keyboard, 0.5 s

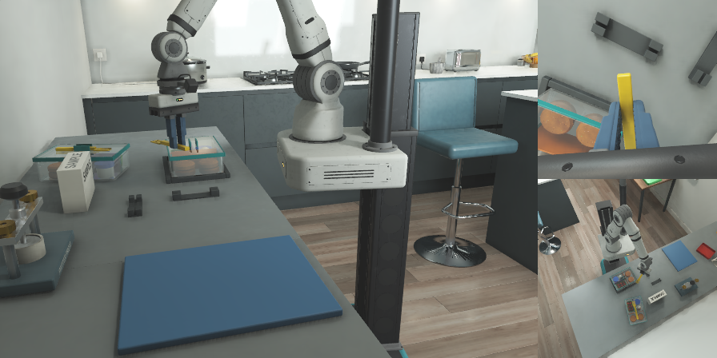R -228 262 1079, 1 100 -1, -71 0 -70, 13. Base. Camera 383, -1 32 95, 100 2 0

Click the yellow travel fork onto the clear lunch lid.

> d11 w96 e20 x13
